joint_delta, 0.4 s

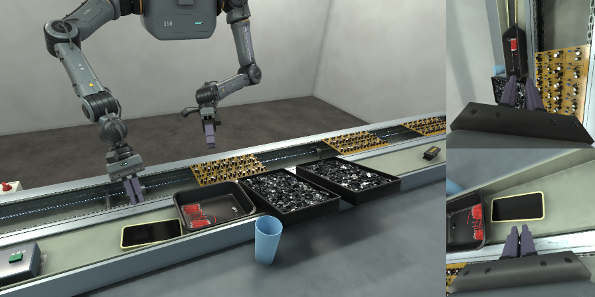R joints 68 42 -102 65 -23 -8 -67, 676 -322 63, 56 15 -81, 0 -98 -18, 9. L joints 19 12 -67 93 38 -48 102, 528 -42 120, 83 -20 -52, -47 26 -84, 20. Torso joints 473. Base. Camera 1331 -337 595, -80 34 -50, 38 92 2

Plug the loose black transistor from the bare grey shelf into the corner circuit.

R492508545603470513568498 L519504505484375535505500
